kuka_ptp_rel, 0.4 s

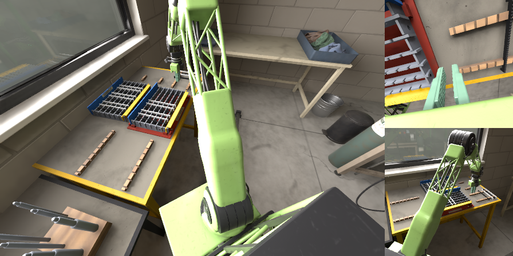R joints 12 38 96 0 47 -58, 867 -166 83, 0 0 -100, 73 -68 0, 15. Torso joints 559. Base. Camera 9 159 627, 58 -30 -76, -46 -89 0

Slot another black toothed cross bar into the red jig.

PTP_REL {A1 3.78, A2 5.84, A3 -11.22, A4 0.02, A5 5.37, A6 -3.81}
